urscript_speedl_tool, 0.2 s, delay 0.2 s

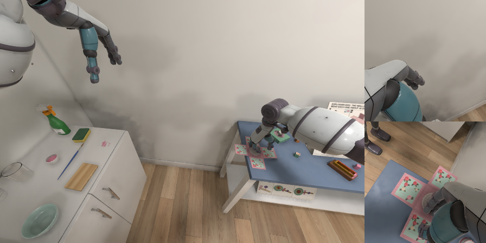R 476 615 440, 67 73 -13, -72 68 15, 33, tips 27 55 150, 30 107 155, 6 110 154. L -246 171 436, 0 100 0, -9 0 -100, 119, tips 21 14 152, 30 -130 154, 6 -130 154. Base. Camera 667, 0 69 73, 100 0 0

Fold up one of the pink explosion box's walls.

speedl(in_tool([0.002, -0.041, -0.038, -0.06, -0.01, 0.01]), a=5) # right
rq_move(176) # right
set_thumb([-0.001, -0.025, 0.005]) # right
set_index([0.000, 0.000, 0.000]) # right
set_middle([0.000, 0.006, -0.003]) # right
speedl(in_tool([0.000, 0.000, 0.000, 0.00, 0.00, 0.00]), a=5) # left
rq_move(0) # left
set_thumb([0.000, 0.000, 0.000]) # left
set_index([0.000, 0.000, 0.000]) # left
set_middle([0.000, 0.000, 0.000]) # left
set_base([0.000, 0.000, 0.00])
